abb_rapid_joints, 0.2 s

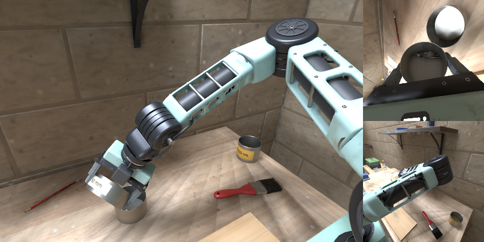R joints 28 69 74 125 70 -39 148, 647 161 126, 29 49 -82, -52 -64 -56, 98. Torso joints 780. Camera 218 198 530, 78 -42 -47, -47 -88 1
MoveAbsJ [28.3,69.2,74.0,125.0,70.3,-38.9,147.9], vmax, fine, tool0;
g_MoveTo 98.1;
Set_torso [780.2];

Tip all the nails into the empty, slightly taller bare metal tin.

MoveAbsJ [28.3,69.3,74.0,125.0,70.3,-38.9,147.8], vmax, fine, tool0;
g_MoveTo 88.1;
